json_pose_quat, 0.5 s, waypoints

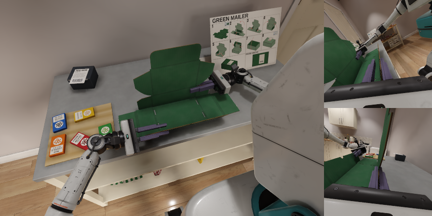R 590 -86 66, 2 100 -7, 100 -2 -1, 2. L 423 104 58, 4 -99 -15, -93 2 -38, 20. Base. Camera 98 195 624, 60 -16 -78, -29 -96 -3
{"right": {"position": [0.590, -0.086, 0.066], "rotation": [0.480, -0.523, -0.510, -0.486], "gripper": 0.002}, "left": {"position": [0.423, 0.104, 0.058], "rotation": [0.351, 0.434, -0.622, 0.548], "gripper": 0.020}, "base": [0.000, 0.000, 0.000]}

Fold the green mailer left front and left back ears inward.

{"right": {"position": [0.589, -0.086, 0.062], "rotation": [0.474, -0.523, -0.511, -0.490], "gripper": 0.000}, "left": {"position": [0.410, 0.206, 0.068], "rotation": [0.345, 0.479, -0.637, 0.496]}}
